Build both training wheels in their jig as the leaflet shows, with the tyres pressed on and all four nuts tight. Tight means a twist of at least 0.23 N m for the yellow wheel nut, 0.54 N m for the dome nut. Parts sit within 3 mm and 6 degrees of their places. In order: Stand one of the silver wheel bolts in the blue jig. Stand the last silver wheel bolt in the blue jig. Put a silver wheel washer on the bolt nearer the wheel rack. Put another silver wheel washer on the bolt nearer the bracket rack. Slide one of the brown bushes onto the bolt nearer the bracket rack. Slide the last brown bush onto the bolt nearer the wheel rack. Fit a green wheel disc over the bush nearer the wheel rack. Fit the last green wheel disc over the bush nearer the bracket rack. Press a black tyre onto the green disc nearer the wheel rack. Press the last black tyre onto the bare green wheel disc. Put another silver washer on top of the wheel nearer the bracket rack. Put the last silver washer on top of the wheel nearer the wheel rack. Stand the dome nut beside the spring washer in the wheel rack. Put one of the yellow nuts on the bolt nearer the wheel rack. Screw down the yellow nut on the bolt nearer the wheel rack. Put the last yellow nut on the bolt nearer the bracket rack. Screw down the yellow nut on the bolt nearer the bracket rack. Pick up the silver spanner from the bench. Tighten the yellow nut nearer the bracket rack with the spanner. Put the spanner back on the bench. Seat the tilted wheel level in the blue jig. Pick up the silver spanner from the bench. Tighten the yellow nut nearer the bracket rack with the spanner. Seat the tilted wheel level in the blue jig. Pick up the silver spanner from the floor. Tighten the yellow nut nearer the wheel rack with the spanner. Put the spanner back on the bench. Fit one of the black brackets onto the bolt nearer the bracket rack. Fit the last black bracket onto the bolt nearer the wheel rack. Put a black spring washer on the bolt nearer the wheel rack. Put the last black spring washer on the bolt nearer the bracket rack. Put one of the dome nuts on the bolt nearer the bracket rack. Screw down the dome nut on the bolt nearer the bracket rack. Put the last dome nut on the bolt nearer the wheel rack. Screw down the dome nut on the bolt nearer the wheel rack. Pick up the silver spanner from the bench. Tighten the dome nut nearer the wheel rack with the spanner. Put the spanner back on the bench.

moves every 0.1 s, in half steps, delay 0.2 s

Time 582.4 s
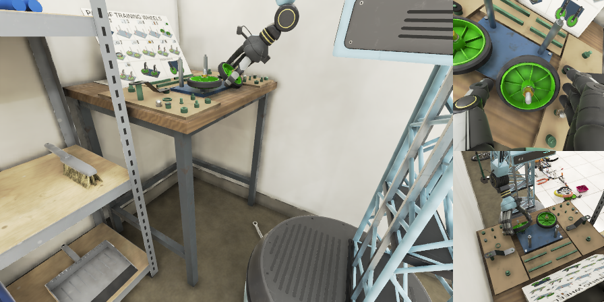C529 R509537488437573528518479596140t500418677i530583679m500582679r470580678e536374445

Rt500502499i500499499m500499499r500497499
Rt500506500i500495500m500495500r500494500
Rt500509500i500491500m500491500r500491500
Rt500510500i500490500m500490500r500489500
Rt500508500i500489500m500489500r500489500
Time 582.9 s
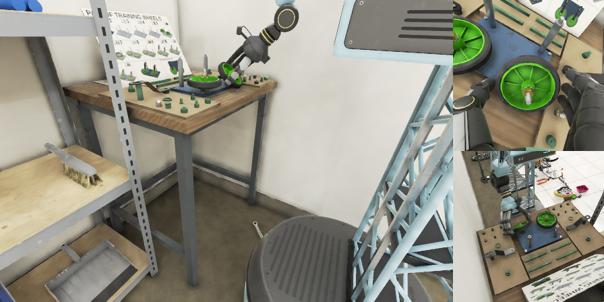C529 R509537488438573528518479596130t500422676i530578678m500576678r470574678e536374445

Rt500496500i500489500m500489500r500494500
Rt500493500i500489500m500501500r500494500
Rt500501501i500501500m500499501r500498501
Rt500510502i500501501m500496502r500496501
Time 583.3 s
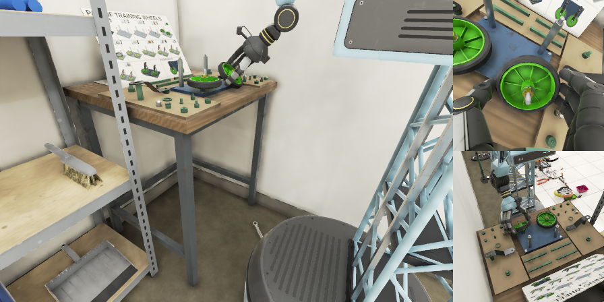C529 R509537488438573528518479596124t500422676i530564678m500569678r470565678e536374445

Rt500517502i500499501m500491501r500494501
Rr500493501
Rt500515501i500494500m500488500r500489500
Rt500515501i500494500m500487501r500488500
